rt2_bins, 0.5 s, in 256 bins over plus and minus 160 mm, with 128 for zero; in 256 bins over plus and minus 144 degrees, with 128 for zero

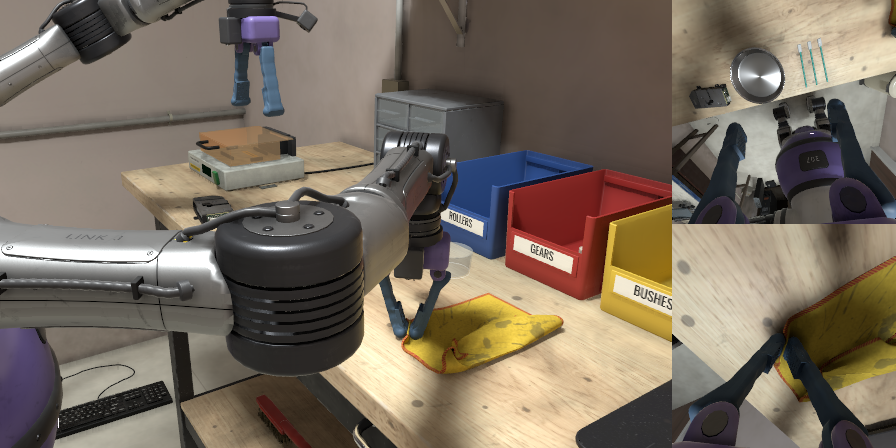R 559 -284 14, 1 1 -100, 72 -70 0, 2. L 513 34 253, 0 0 -100, 0 -100 0, 100. Camera 133 -799 391, 50 80 -34, 85 -53 -1

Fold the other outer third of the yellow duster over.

0 126 121 151 139 117 120 251 128 128 128 128 128 128 0
